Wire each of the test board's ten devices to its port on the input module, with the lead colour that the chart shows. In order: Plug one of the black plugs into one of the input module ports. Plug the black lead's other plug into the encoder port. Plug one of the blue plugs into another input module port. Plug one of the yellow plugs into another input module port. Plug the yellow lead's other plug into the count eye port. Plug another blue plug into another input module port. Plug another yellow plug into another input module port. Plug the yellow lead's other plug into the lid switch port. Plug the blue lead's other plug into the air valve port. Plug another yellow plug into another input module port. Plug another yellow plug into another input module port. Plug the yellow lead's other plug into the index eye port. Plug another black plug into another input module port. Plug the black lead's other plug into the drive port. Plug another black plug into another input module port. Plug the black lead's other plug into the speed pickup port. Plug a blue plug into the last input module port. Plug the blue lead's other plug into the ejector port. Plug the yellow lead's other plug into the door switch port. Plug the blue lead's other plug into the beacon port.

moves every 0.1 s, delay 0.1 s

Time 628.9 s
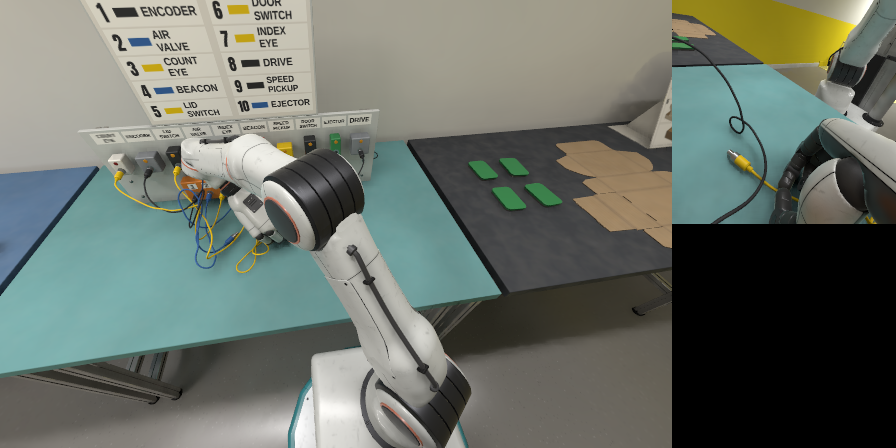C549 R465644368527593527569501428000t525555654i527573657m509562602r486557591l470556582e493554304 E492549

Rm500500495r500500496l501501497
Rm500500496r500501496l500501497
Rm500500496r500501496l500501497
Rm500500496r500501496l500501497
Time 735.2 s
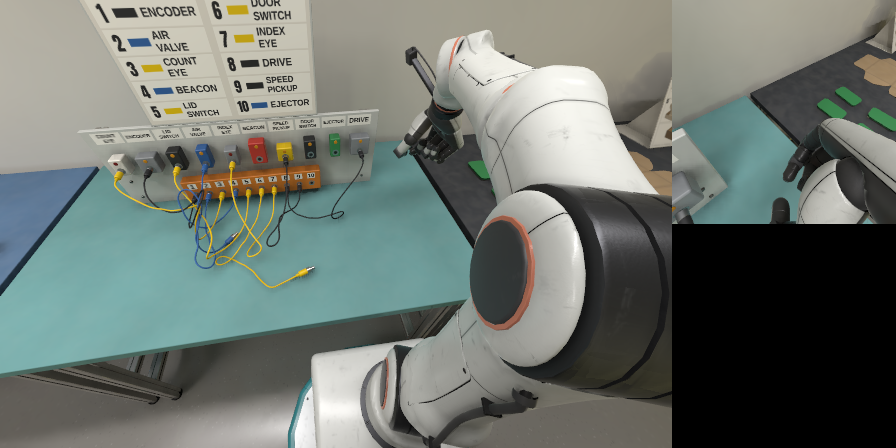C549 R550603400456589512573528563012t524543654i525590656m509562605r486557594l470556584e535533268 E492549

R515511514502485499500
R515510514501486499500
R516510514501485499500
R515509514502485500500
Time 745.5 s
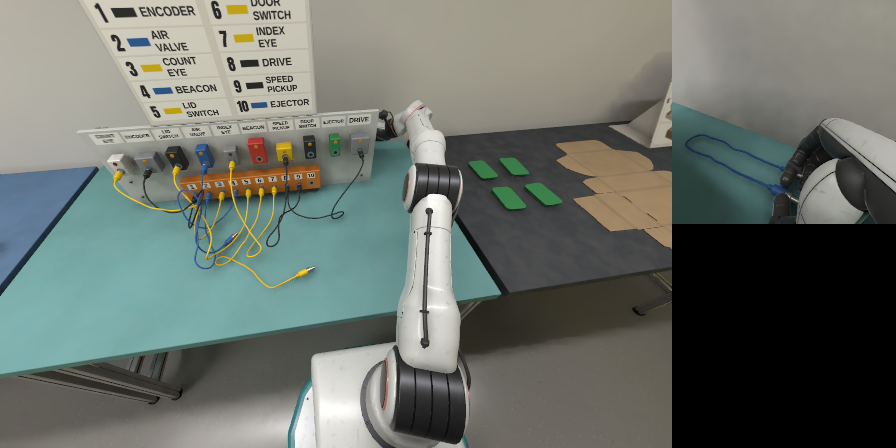C549 R508638458441577475456496590001t524549655i526581657m509562605r486557594l470556585e548581344 E492549

Rt500501499i500498498r500500499l500500499
Rt501503497i501496496m500500497r500500497l500500497
Rt501506496i502494495m500499495r500500496l501500496
Rt500504498i500497498r500500496l501501496
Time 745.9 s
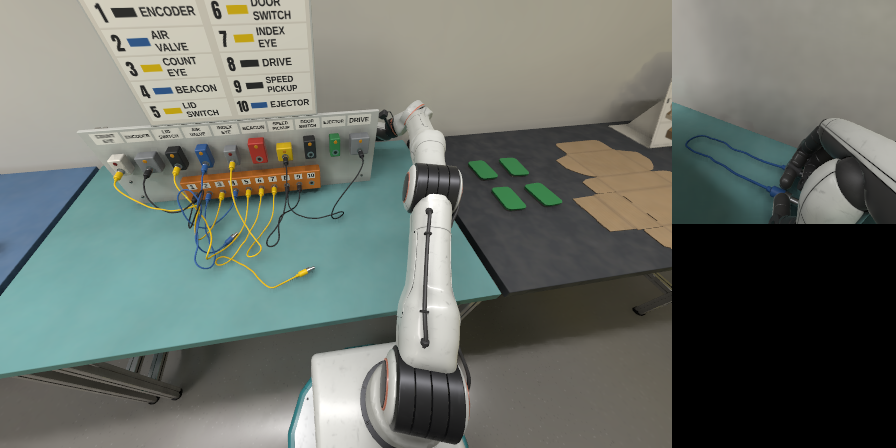C549 R508638458441577475456497590000t525549655i526579656m509562603r486557592l470556583e548581344 E492549

Rt500503499i500499500m500500495r500500496l501501496
Rm500500495r500500496l500501497
Rr500501496l500501497
Ri500498499m500501497
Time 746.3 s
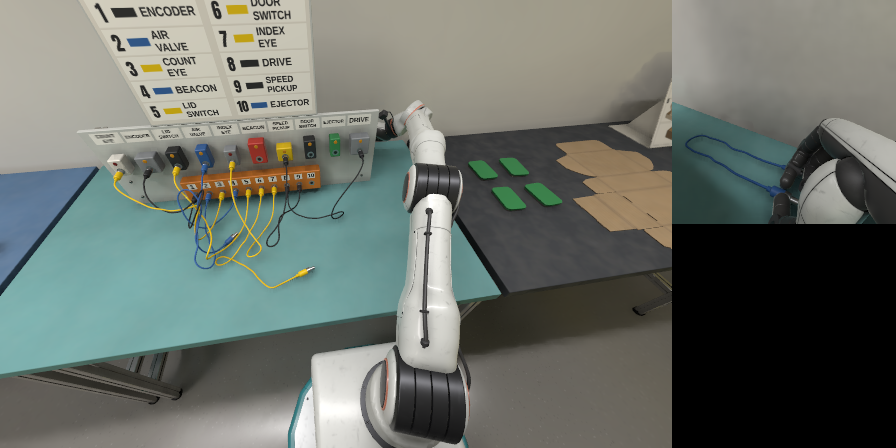C549 R508638458441577475457497590000t525549655i526579657m509562597r486557587l470557578e548581344 E492549

R499499499
hold
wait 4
R506499500500502500500
R512499500500503500500
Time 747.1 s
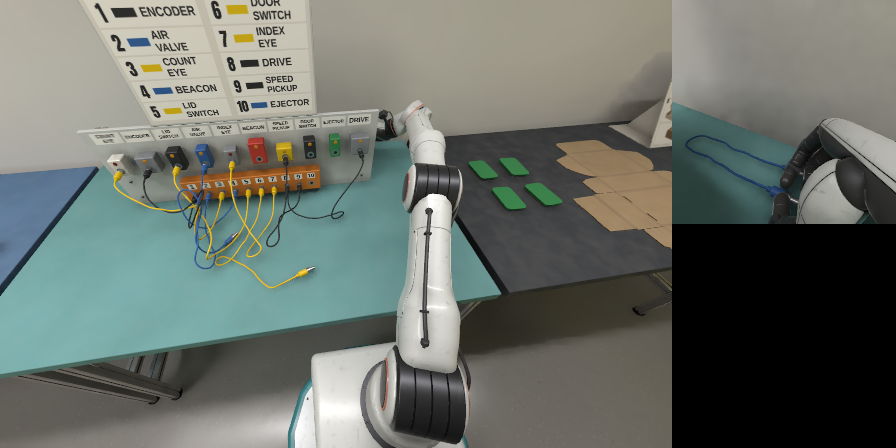C549 R508638458441577475456497590000t525549655i526579657m510563595r486558585l470558577e547581344 E492549

R519500500500505499500
R522500499500507499500
R524499499500507500500
R524499499500506500500
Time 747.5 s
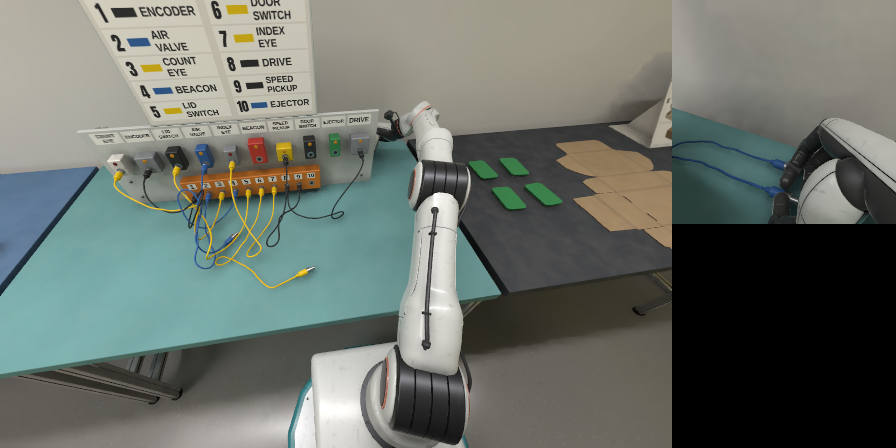C549 R516638459440577480465497594000t525549655i526579656m510563595r486558585l470558577e551576341 E492549

R524499498500506499500
R524498497500507499500
R525498498500507500500
R524498498500507500500
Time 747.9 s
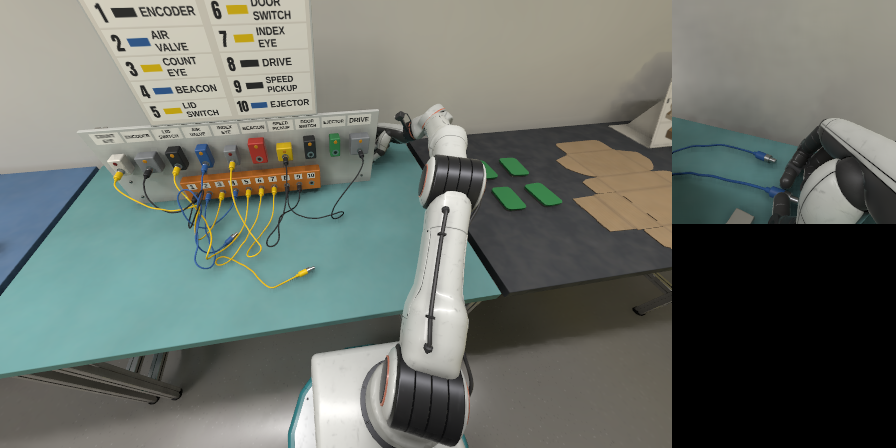C549 R527637459438577486474497597000t525549655i526579656m510563595r486558585l470558577e554571338 E492549

R524498496500507500500
R522499494501506500500
R522500493501505499500
R522499491500505499500t499503498i500497499r500501499
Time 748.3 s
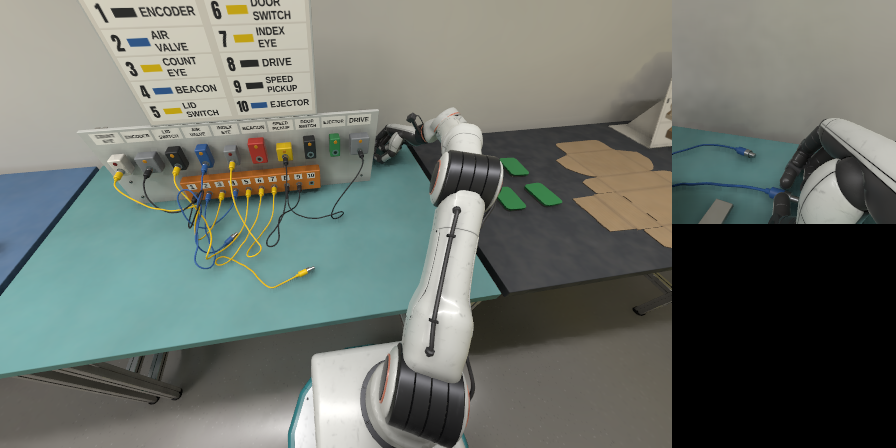C549 R538637458437577493484497599000t525550655i526579656m510563595r486558585l470558577e557567334 E492549

R521499489500505499500
R521500488500505500500
R520500489499504500500
R521500489499504500500
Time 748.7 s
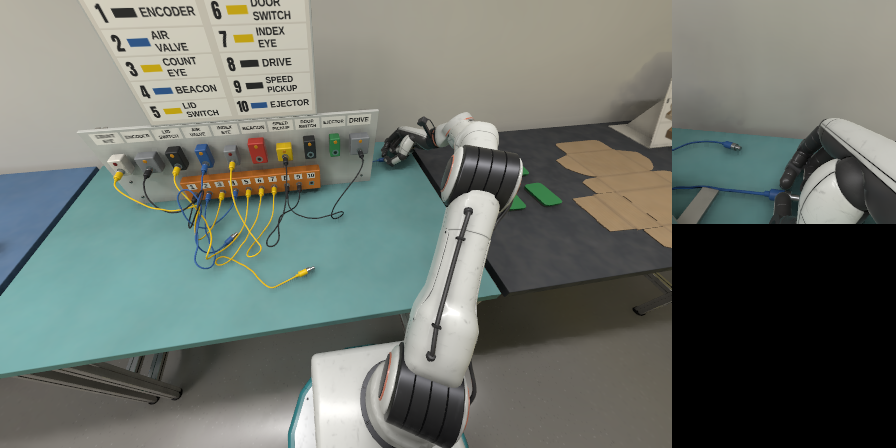C549 R545641454437577497491497600000t524550654i526579657m510563594r486559585l470558577e558566329 E492549

R519499487500504500500l500500499
R519499485500504499500i501497499r500501499
R517497482500504499500t501504499i501496498m500500499r499501498
R515497479500504500500t500503500i500497499
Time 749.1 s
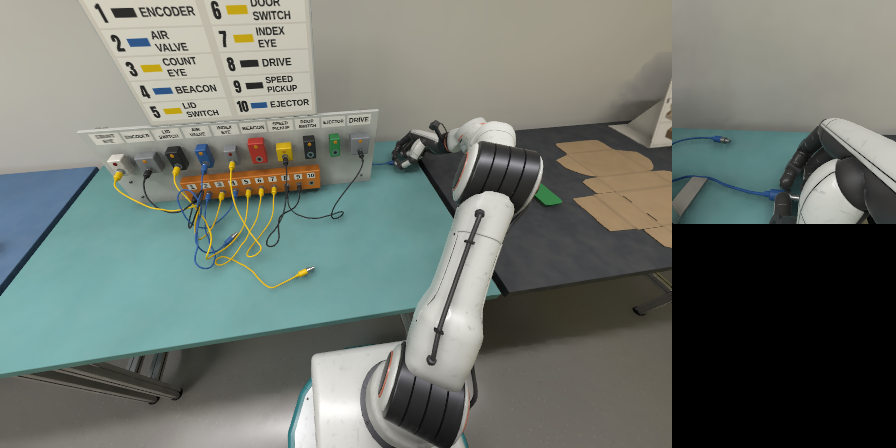C549 R555641448437578501498497600000t524550654i526579657m510563594r486559584l469558576e561561323 E492549

R511498476500503500500
R507500475499502500500t500501500i500498500m500500501r500500501
R505500475499502500500t501502499i500497499m499500500r501500500
R505501476499502500500t501503499m500501499r500501499l501501499
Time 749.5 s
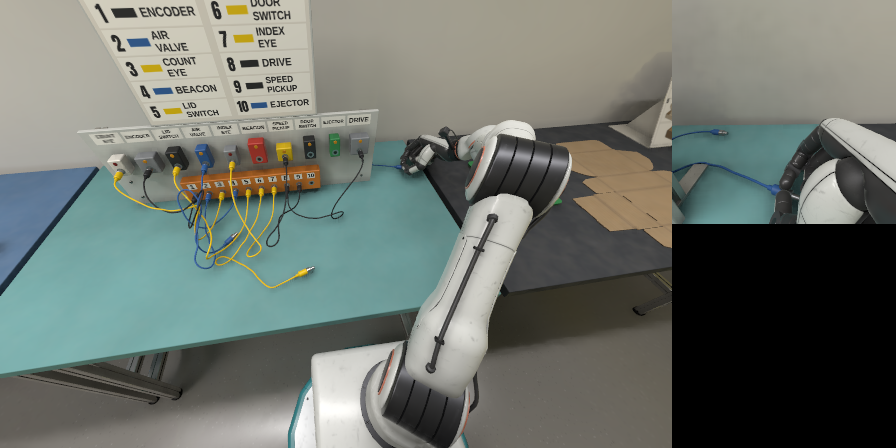C549 R560640438437577505504497600000t524553654i527575655m510563594r486559584l469558576e560554315 E492549

R498499506500499500500t501503499i501498499m500501497r500501497l500501498
Ri500498500m500501497r499501497l500501497
Rm500501497r500501497l500501498
Rt500502500
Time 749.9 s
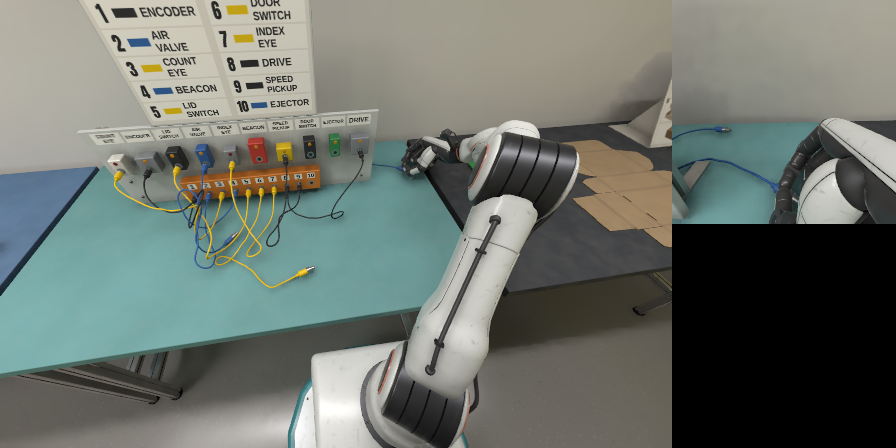C549 R560641438437577505504497600000t525555653i527573654m509564591r486560581l469559573e560555316 E492549

R500499499i500498500r500501499
Rt500503499i500497499
Rt501504499i501496499
Rt501505498
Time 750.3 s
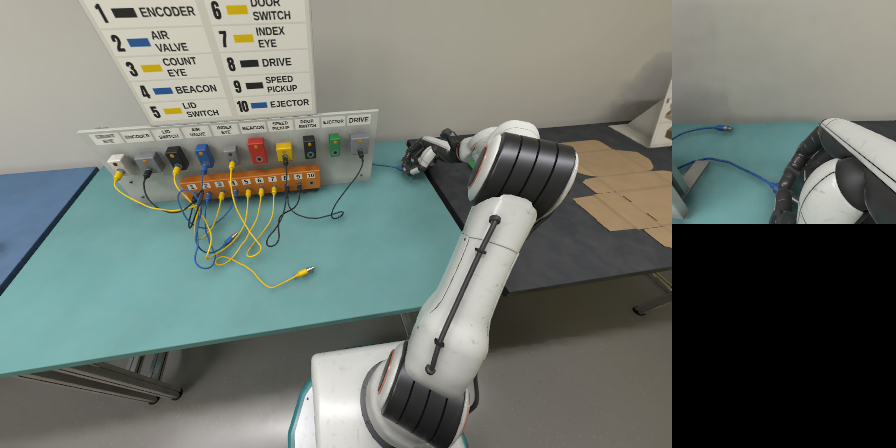C549 R560640438437577505504497600000t524555654i527572655m509564589r486561580l469559573e560555316 E492549

hold
Rt500505498i500496498
Rl500500499
hold
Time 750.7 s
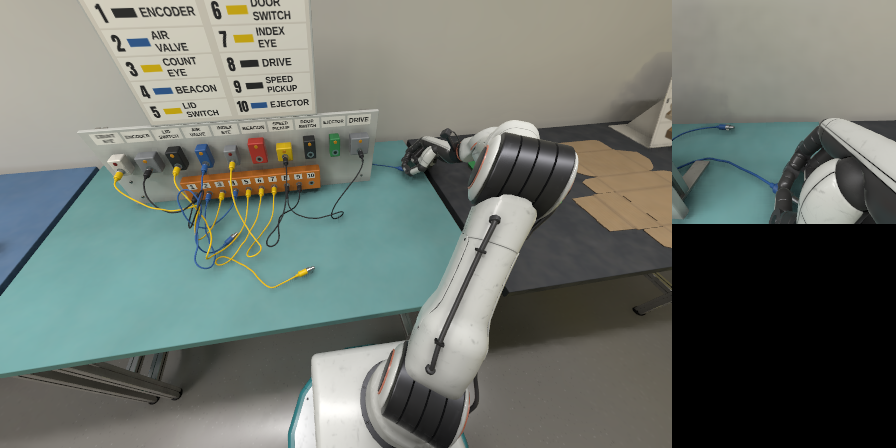C549 R560640438437577505504497600000t525555654i527572655m509564589r486561580l469559573e560555316 E492549

hold
R499498499500502498500t501501499i500502499m500500503r500499502l501499502
R499497499499504497500t500493501i498511501m500499505r500495505l502497508
R499497500499505495500t500488501i498516501m499498513r500497512l501498508
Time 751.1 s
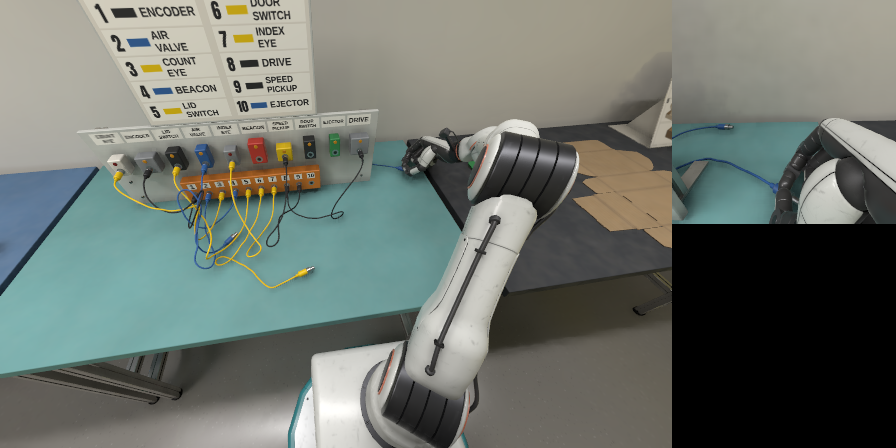C549 R560640438438578506506497600000t524555653i527574655m510564591r486560581l469559573e560554315 E492549

R499498500498506494500t500488501i498515501m499499508r500498510l501498509
R499496500498507493500
R499496500498508492500m500500503r500500503l501499504
R498496500498508492500m500500503r500500502
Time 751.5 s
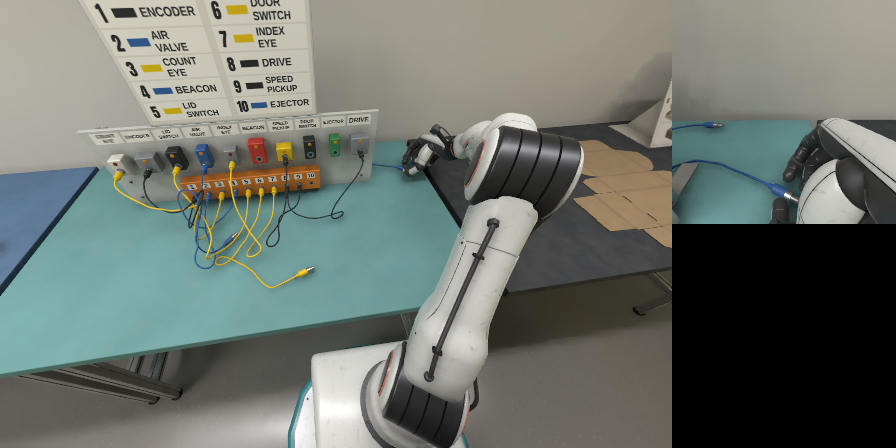C549 R560640439446583509515499599012t524543654i525590656m509563600r486557592l470556583e556550312 E492549

R497497499498507493500m500500503l500500501
R497497500498507493500m500500503
R498497500498507493500
R498497500498505494500
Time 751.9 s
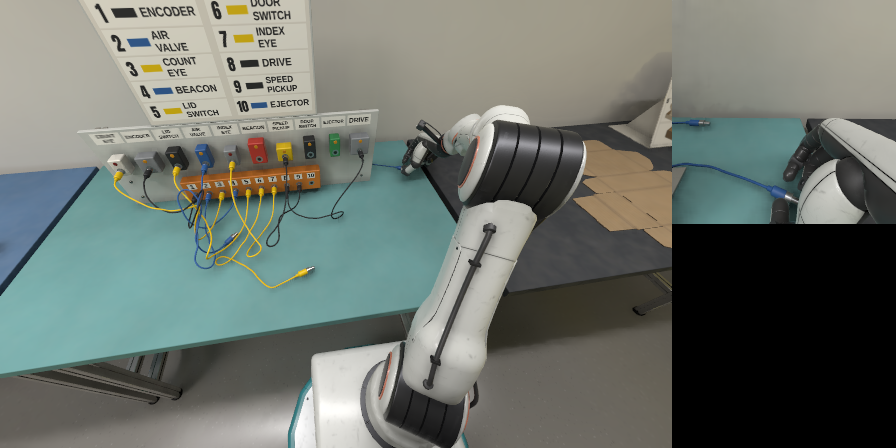C549 R560639439457589512528500596013t524542655i525591656m509562605r486557594l470556585e550546307 E492549

R499497500499503496500
R499499500499502498500
hold
hold
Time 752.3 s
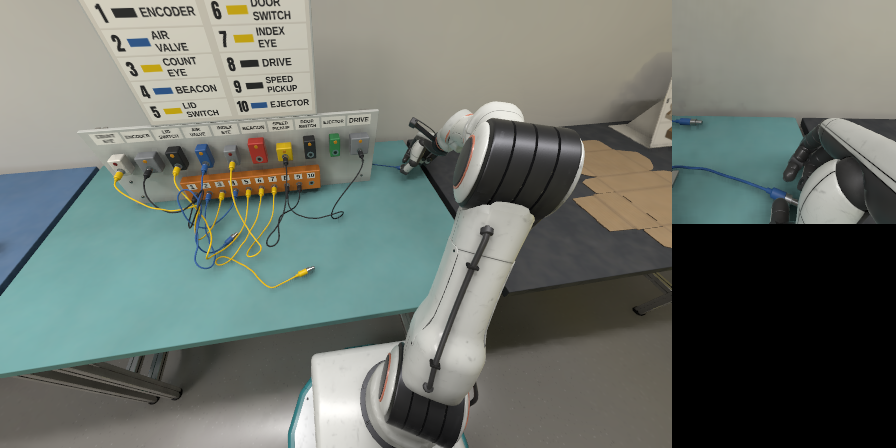C549 R560639440460591512531501595013t525542655i525591656m509562605r486557594l470556585e549545307 E492549

hold
R499506499500504498500
R498511500499507496500
R497508500500505497500
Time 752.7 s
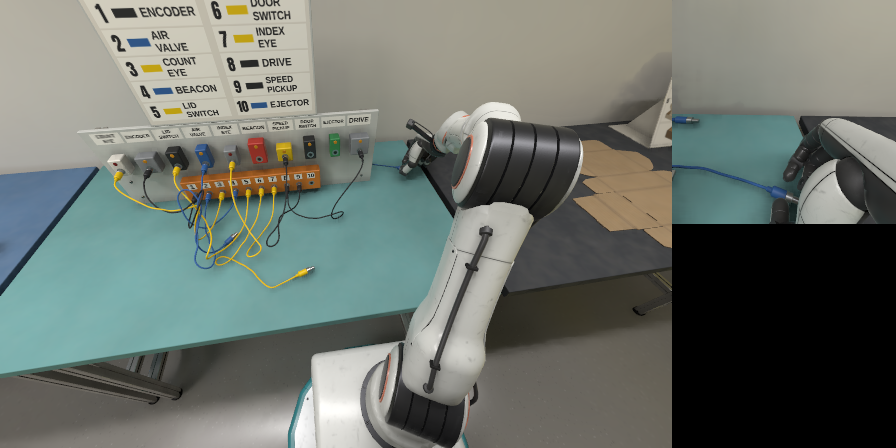C549 R560641440463592513535501594013t525542655i525591656m509562605r486557594l470556585e548545306 E492549

R499501499500502498500
hold
R500498500
hold
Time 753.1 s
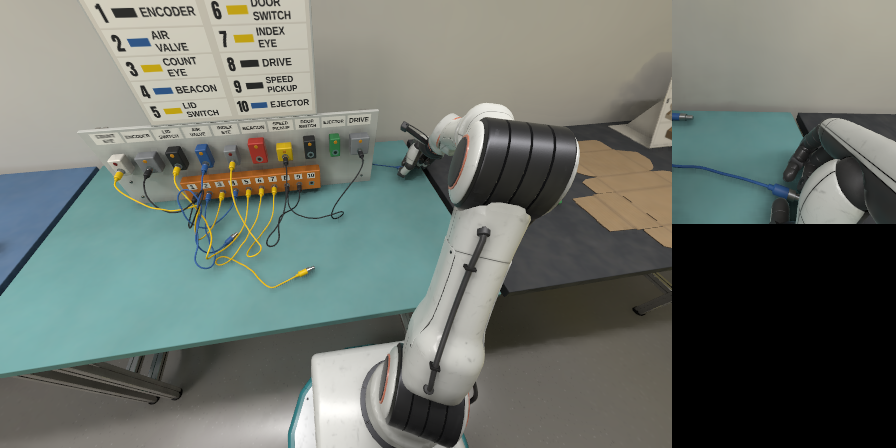C549 R560642440465593514538500593013t525542655i525591656m509562605r486557594l470556585e547545306 E492549

hold
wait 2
R500500499
R499501499
R499501499
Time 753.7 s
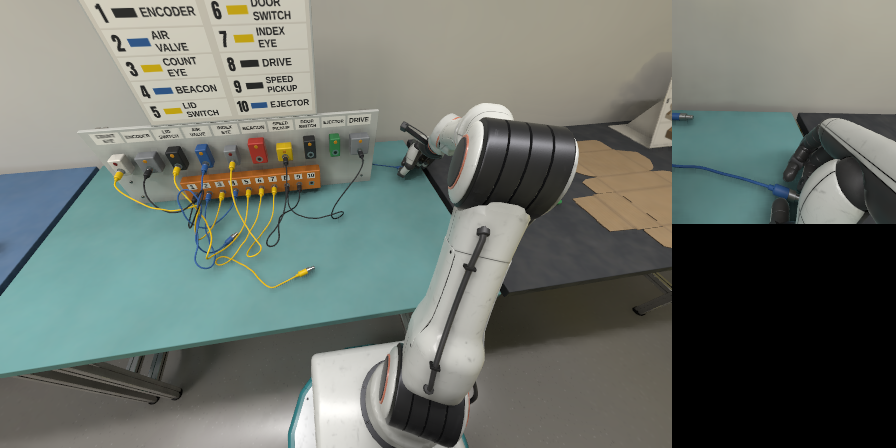C549 R560643440465593514538500593013t525542655i525591656m509562605r486557594l470556585e547545306 E492549

R499501499
R500501499
R500501499
R500502499
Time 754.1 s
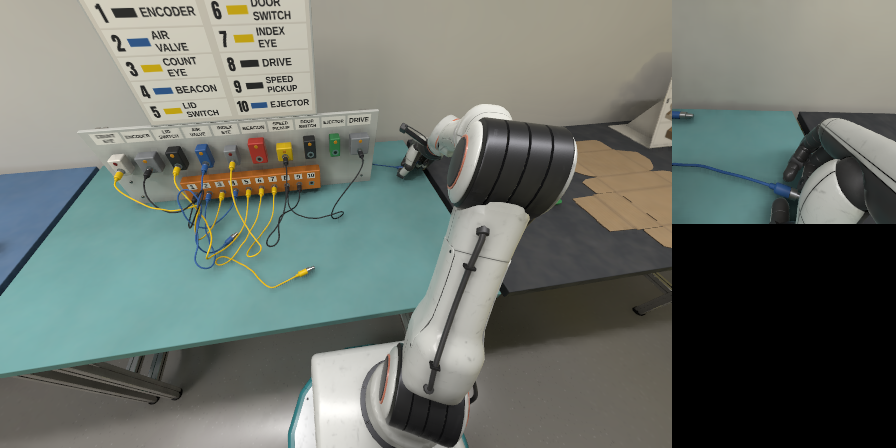C549 R560644440465593514538500593013t525542655i525591656m509562605r486557594l470556585e547545307 E492549

R500502499
R500499499
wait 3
Rt499501500
hold
Ri500499500
Rt500504500i500496500
R500500499
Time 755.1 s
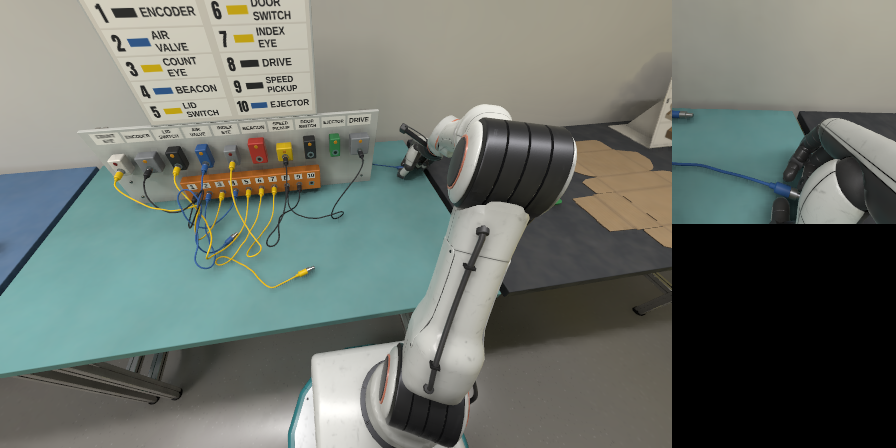C549 R560644440465593514538500593011t524544654i525590656m509562605r486557594l470556585e547545307 E492549

Ri500495500
Rt500502500i501495500
R499500499
Rt500502500i501495500
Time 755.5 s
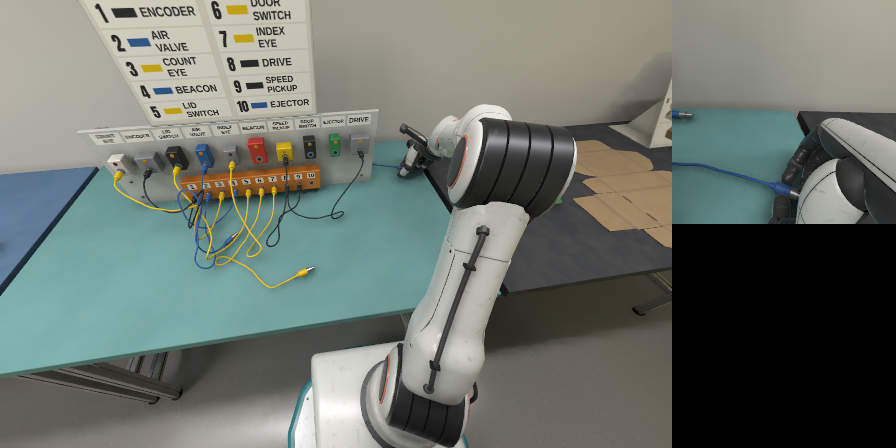C549 R560644440465593514538500593005t525547654i526584656m509562605r486557594l470556585e547545307 E492549

Rt500503500i500495500
R500500499
Rt500499500i500499500
Rt500502499i501497498m500500498r500500498l500500498
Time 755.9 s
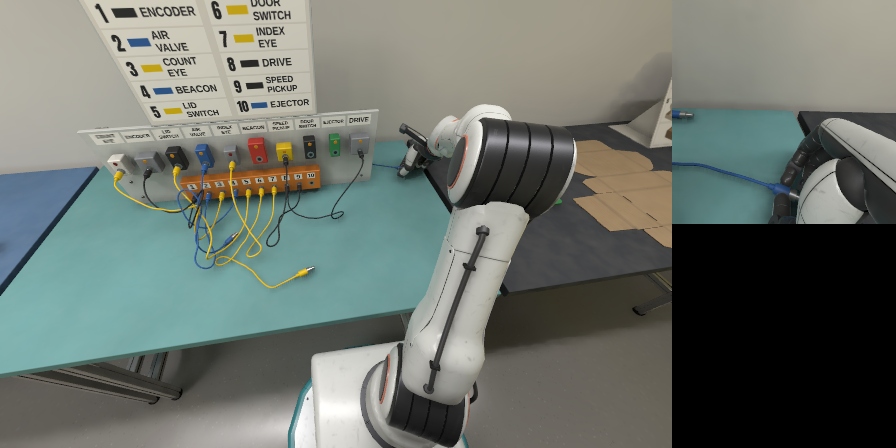C549 R559644440465593514538500593002t525549654i526581657m509562605r486557594l470556585e547545307 E492549

Rt500506497i501493496m500499495r500500496l501500496
Rt500509497i501492496r500500496l501501496
Rm500500495r500500496l501501496
Rm500500495r500500496l501501496
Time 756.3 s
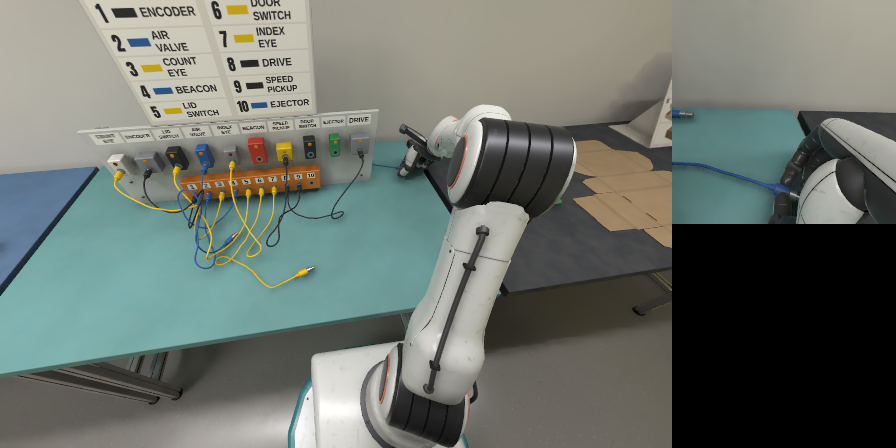C549 R559644440465593514538500593000t525550653i526580656m509561601r486557590l470556581e547545307 E492549

R500500499t501508497i502492496r500501496
Rm500500496r500501496l500501497
Rt501509497m500500496r500501496l500501497
Ri501491496m500500496r500501496l500501497
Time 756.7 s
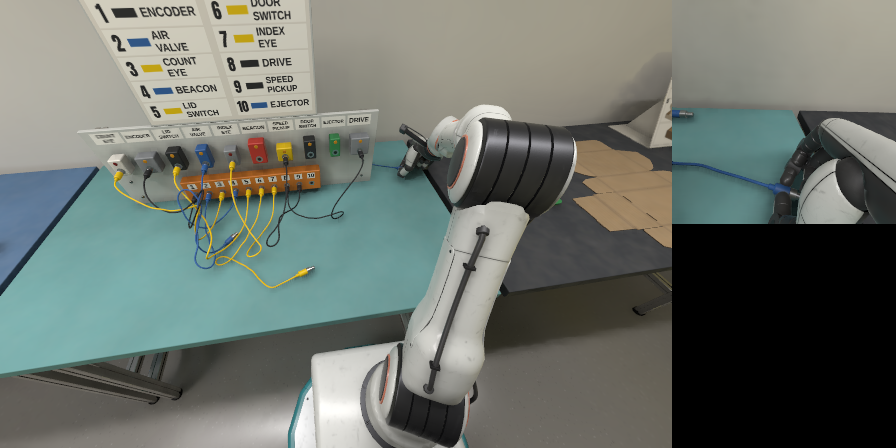C549 R560644440465593514538500593000t525550653i527580656m509562595r486558585l470557576e547545307 E492549

Rm500501496r499501496l500501497
hold
Rm500502498r499502498l499501498
hold
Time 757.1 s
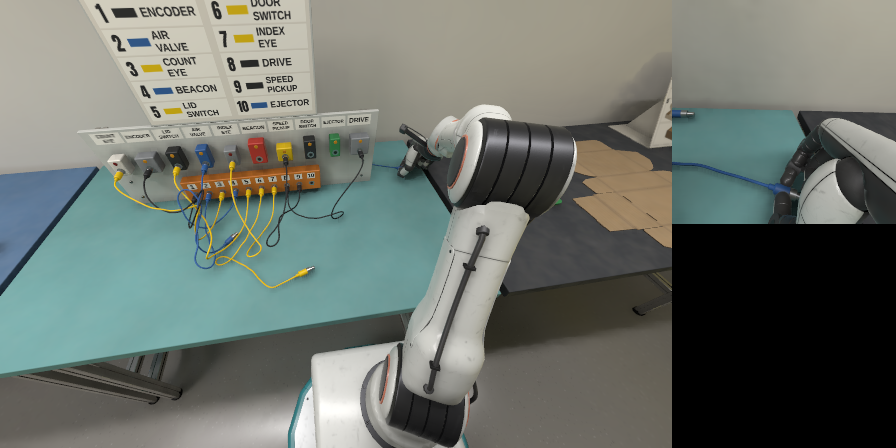C549 R560644440465593514538500593000t525550653i526580656m509563590r486559580l469559573e547545307 E492549

hold
hold
hold
hold
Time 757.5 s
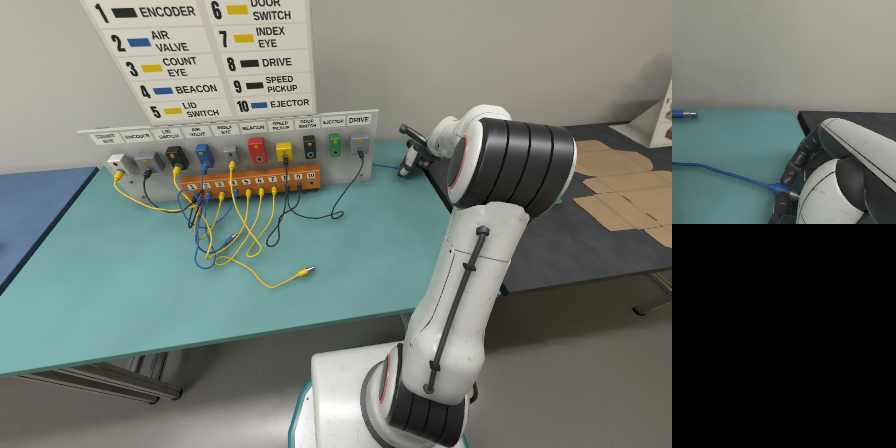C549 R560644440465593514538500593000t525550653i526580656m509564590r485560580l468559572e547545307 E492549

hold
hold
hold
hold
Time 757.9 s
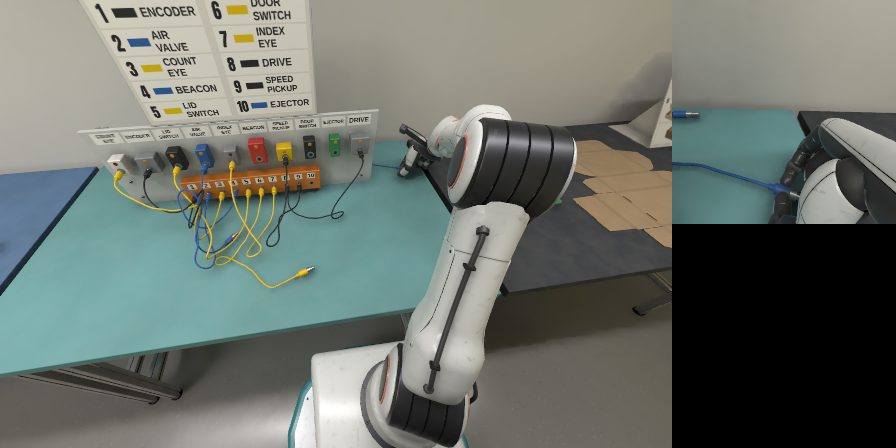C549 R560644440465593514538500593000t525550653i526580656m509564590r485560580l468559572e547545307 E492549

hold
hold
hold
hold
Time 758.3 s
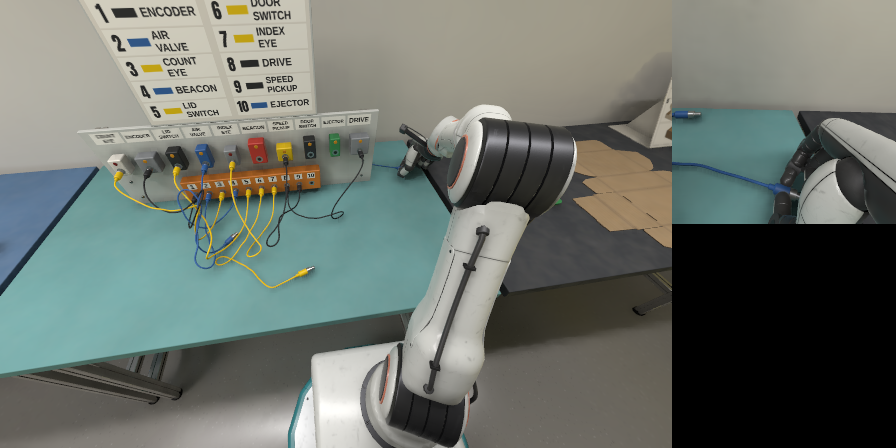C549 R560644440465593514538500593000t525550653i526580656m509564590r485560580l468559572e547545307 E492549

hold
R500493499
R501488498
R506485493500499500500
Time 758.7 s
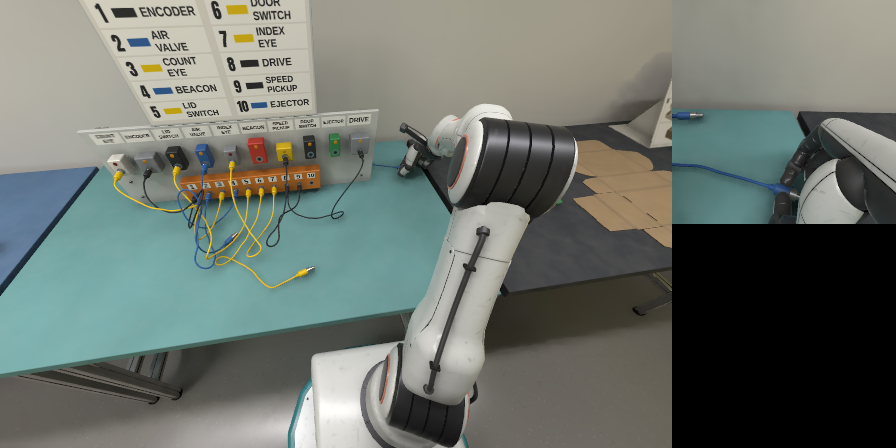C549 R560642440465593514538500593000t525551654i526580656m509564590r485560580l468559572e546544306 E492549

R511486487499499501500t501505498i501494497m500500499r500501499
R514487482498499502500i501495498
R514489479498498501500t501503499i501496498
R515491478498498501500t500504499
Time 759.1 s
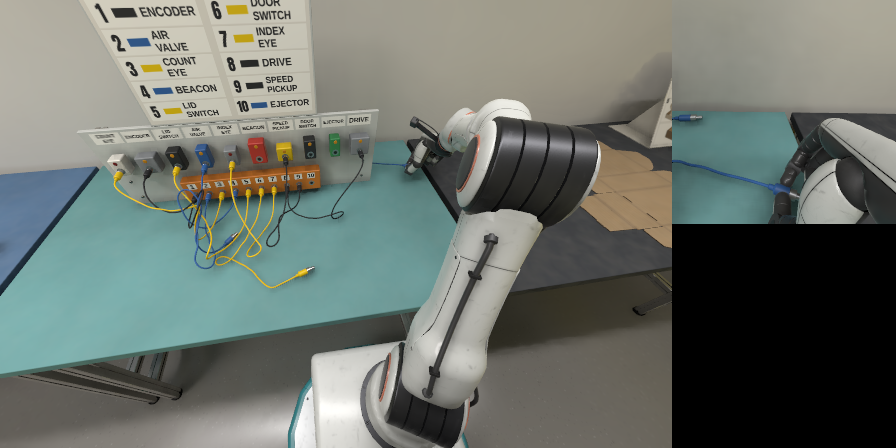C549 R564637434464593512537502593000t525550654i526580657m509564589r486561579l468559572e547543302 E492549

R515492479498498501500t500505498i501495497
R514493479498498501500t501506498i501494497
R512494478498498501500t501507497i501493497
R511495475498498500500t501506497i501494497
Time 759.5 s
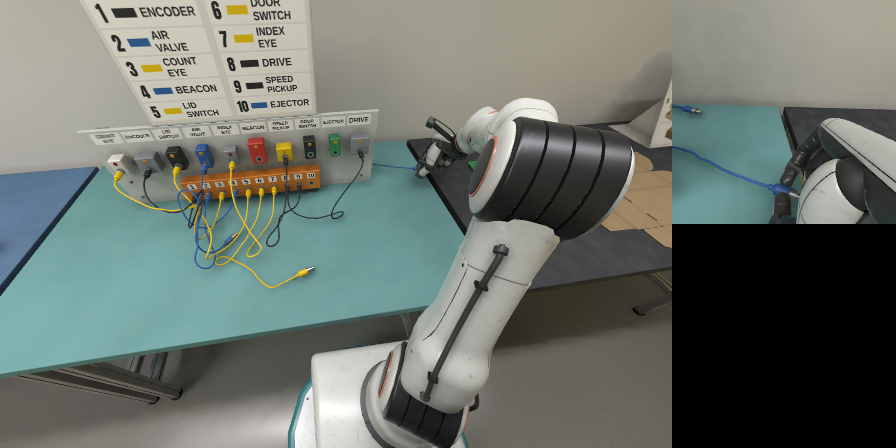C549 R571634423462592509534505594000t525550654i526580656m509564589r486561579l468559572e548540295 E492549

R510495474499497500500t501507497i501493496
R509496474499497500500t501508497i501492496
R508496475499497500500t501509497i502491496
R508496476499497500500
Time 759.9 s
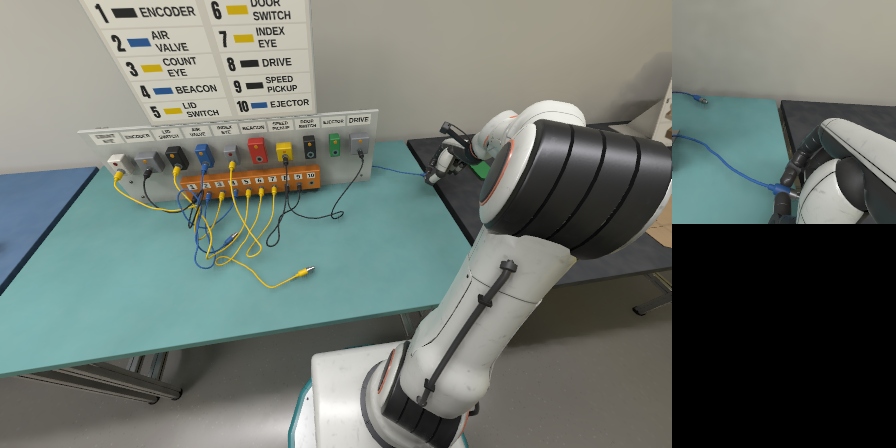C549 R575632412462592507530505595000t525550654i526580656m509564589r486561579l468559572e547537289 E492549

R508496476t501509496
R509496476499498501500
R508495476499497501500
R507496476499497500500
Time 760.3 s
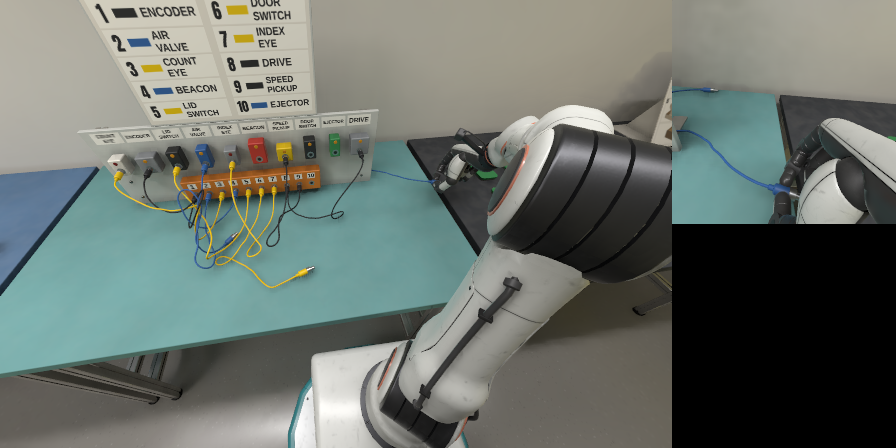C549 R579630402461592505527506596000t525551654i527580657m509564589r486561579l468559572e546536283 E492549

R507497475499497500500
R507497476499497500500
R508496476499497500500
R508496476499497500500
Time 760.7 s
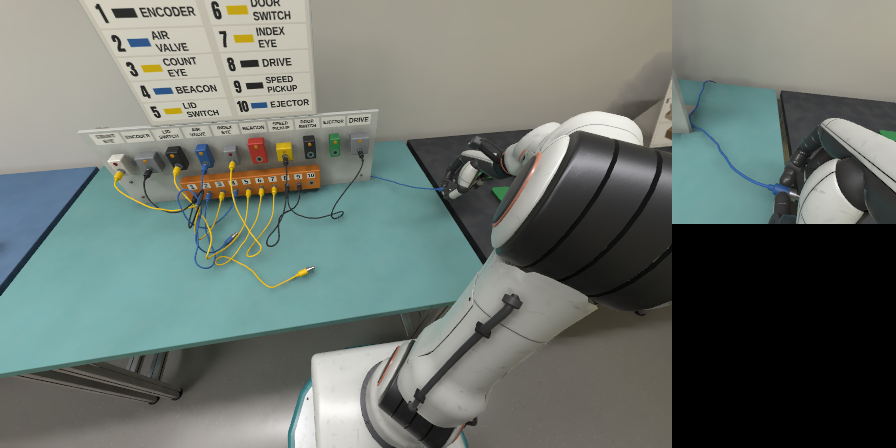C549 R582629391462592504524506597000t525551654i527580657m509564589r486561579l468559572e544535277 E492549

R508496476499497500500
R508497476499497500500
R508499475499497501500
R508500474499497501500
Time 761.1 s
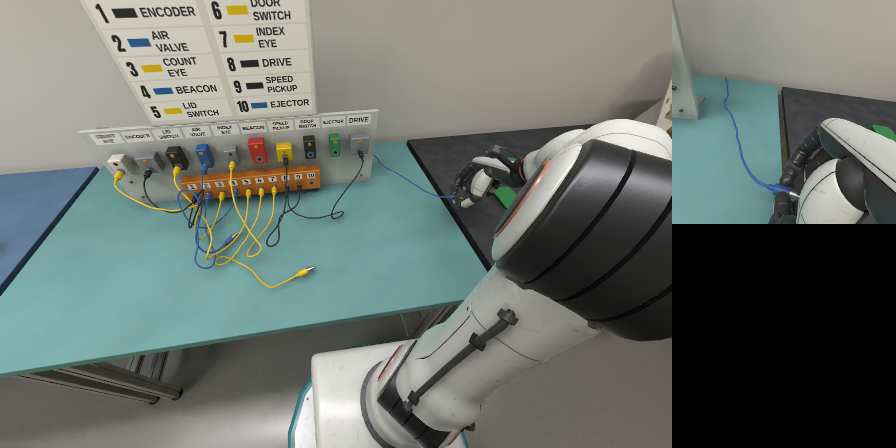C549 R586628380461592502520506598000t525551654i527580657m509564589r486561579l468559572e543534273 E492549

R509499474499497500500
R509500474499497500500
R509501475500497500500
R508500475500497500500
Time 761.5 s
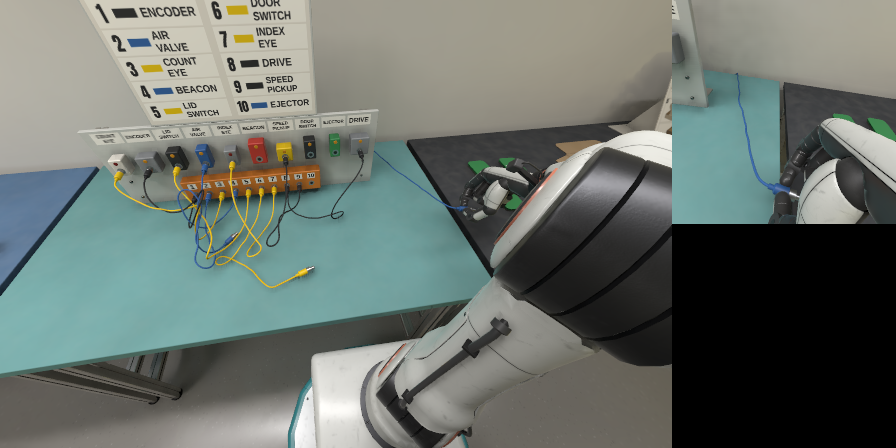C549 R590628369462592502516505599000t525551654i527580657m509564589r486561579l468559572e541533270 E492549

R506499475499497500500t501509497i501490495
R505499479499497500500
R504500485
R503500492
